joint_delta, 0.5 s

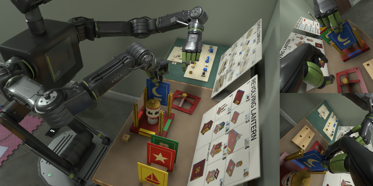R joints 98 21 -80 81 105 -63 -35, 527 44 977, 24 5 -97, -1 100 5, 0, tips 15 41 125, 23 54 126, 6 54 125, -10 43 56, -22 42 50. L joints 86 27 -47 42 103 -98 -66, 602 191 980, 1 -21 -98, -7 98 -21, 22, tips 15 -21 124, 15 -73 125, 7 -43 74, -10 -40 66, -22 -39 59. Torso joints 293. Base. Camera 747 -643 1540, -30 70 -65, 92 38 -2

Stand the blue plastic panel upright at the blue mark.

R483504495510487513499500t502511497i499494498m499495497r500500500l501499501 L500500500500500500500501t500500500i500500500m500500500r500500500l500501501 B500500500
